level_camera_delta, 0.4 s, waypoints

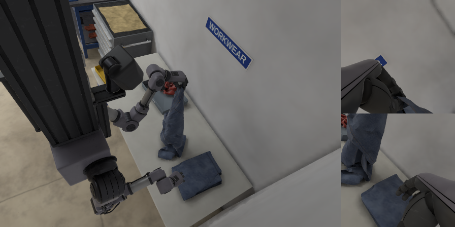R 218 1308 409, 4 100 3, 72 -5 69, 83, tips 15 -2 124, 25 96 126, 5 96 125, -15 95 122, -38 95 107. L 220 918 838, 46 88 11, -86 47 -21, 0, tips 12 -40 124, 21 -49 125, 5 -51 126, -11 -47 122, -28 -48 109. Base. Camera 2415, 13 81 57, 99 -16 0

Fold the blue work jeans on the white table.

R500500501500500500501t500500500i500500500m500500500r500500500l500500500 L500498501500500500500t508466481i498521489m500512493r499499500l500499501 B500610501
